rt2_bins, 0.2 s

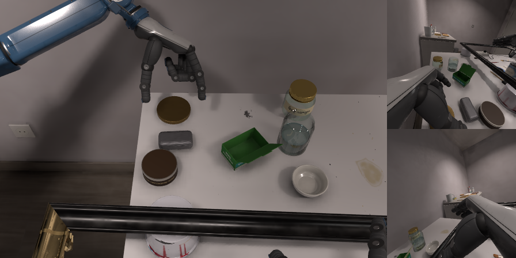R 660 -485 221, 66 53 -53, 75 -54 38, 136, tips 21 -15 175, 30 148 177, 6 149 178, -18 150 173, -40 147 146. L 777 4 101, -43 -50 -75, -76 65 0, 82, tips 21 4 177, 22 -136 178, 9 -62 106, -14 -57 94, -31 -56 85. Camera 366 -483 790, 42 43 -80, 71 -70 0

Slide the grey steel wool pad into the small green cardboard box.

0 128 128 128 128 128 128 0 128 128 128 128 128 128 128 128 128 128 128 128 128 128 128 115 113 111 128 128 127 108 128 126 128 128 130 128 128 128 128 128 128 128 128 128 128
